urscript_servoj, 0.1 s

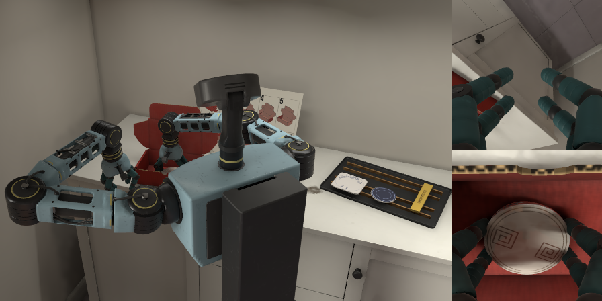R joints 87 6 -102 47 97 -79 -9, 593 -64 21, 0 0 -100, 65 76 0, 74, tips 18 -45 131, 19 45 131, -19 46 131, -19 -45 131. L joints 109 69 -95 130 101 -83 -29, 392 192 172, 14 -17 -98, 3 98 -17, 28, tips 19 22 131, 19 -22 131, -19 -23 131, -19 22 131. Torso joints 726. Base. Camera -848 548 1056, 74 -44 -51, -50 -87 1
servoj([1.5266, 0.1033, -1.7845, 0.8172, 1.6860, -1.3815, -0.1541]) # right
rq_move(87) # right
set_thumb([0.018, -0.045, 0.131]) # right
set_index([0.019, 0.045, 0.131]) # right
set_middle([-0.019, 0.046, 0.131]) # right
set_ring([-0.019, -0.045, 0.131]) # right
servoj([1.9084, 1.2002, -1.6630, 2.2677, 1.7648, -1.4427, -0.5135]) # left
rq_move(191) # left
set_thumb([0.019, 0.022, 0.131]) # left
set_index([0.019, -0.022, 0.131]) # left
set_middle([-0.019, -0.023, 0.131]) # left
set_ring([-0.019, 0.022, 0.131]) # left
set_torso([0.726])
set_base([0.000, 0.000, 0.0000])

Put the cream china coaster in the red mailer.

servoj([1.5252, 0.1035, -1.7837, 0.8157, 1.6864, -1.3792, -0.1560]) # right
rq_move(91) # right
set_thumb([0.019, -0.046, 0.131]) # right
set_index([0.019, 0.046, 0.131]) # right
set_middle([-0.019, 0.047, 0.131]) # right
set_ring([-0.019, -0.047, 0.131]) # right
servoj([1.9083, 1.1995, -1.6629, 2.2668, 1.7651, -1.4429, -0.5138]) # left
rq_move(192) # left
set_thumb([0.019, 0.023, 0.131]) # left
set_middle([-0.019, -0.022, 0.130]) # left
set_ring([-0.019, 0.021, 0.131]) # left
set_base([0.000, 0.000, 0.0002])
